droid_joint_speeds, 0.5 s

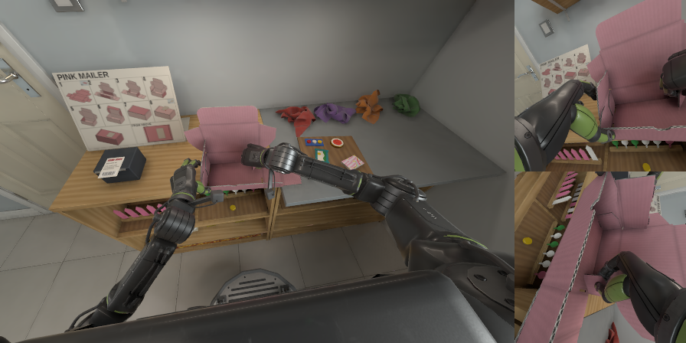R joints 49 34 -66 109 24 -59 -8, 529 -65 41, 58 -23 -78, 38 93 1, 0, tips 14 44 121, 20 57 124, 6 53 122, -10 43 56, -22 42 51. L joints 5 24 -35 134 -24 -71 66, 451 122 83, 56 -21 -80, -81 -31 -50, 77, tips 15 -1 124, 23 -93 125, 7 -93 125, -10 -40 66, -21 -39 59. Torso joints 359. Base. Head -8 52. Camera 93 -10 541, 61 -9 -79, -14 -99 0

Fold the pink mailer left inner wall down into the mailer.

[-0.02, 0.00, -0.01, -0.02, -0.01, 0.03, 0.00, 1.00, 0.005, 0.006, -0.006, 0.000, 0.000, 0.000, 0.000, 0.005, 0.004, 0.000, 0.000, 0.000, 0.000, 0.000, 0.000, 0.12, 0.24, -0.01, -0.04, 0.35, 0.23, -0.17, 0.21, -0.002, 0.000, 0.001, 0.000, 0.000, 0.000, 0.000, 0.000, 0.000, 0.000, 0.000, 0.000, 0.000, 0.000, 0.000, 0.000, 0.000, 0.000, 0.000, 0.00, 0.00]
